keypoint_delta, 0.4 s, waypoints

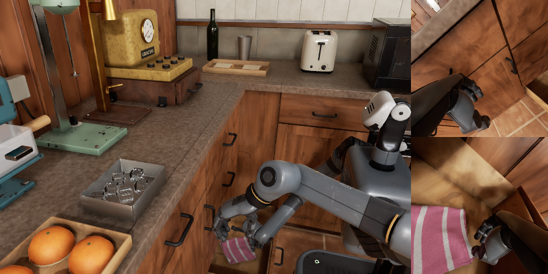R 233 1138 1071, 0 100 -10, 49 8 87, 14, tips 17 32 123, 25 62 125, 6 62 125, -14 60 121. L 79 575 595, 8 100 -2, 95 -8 -29, 42, tips 17 -17 123, 26 -76 125, 6 -76 125, -15 -76 121. Camera 1301, 0 44 90, 100 1 0

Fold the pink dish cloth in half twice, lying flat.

R516492542489491471477501492t500495501i500505500m500506500r500508500 L500500500496501501504500499t500500500i500500500m500500500r500500500
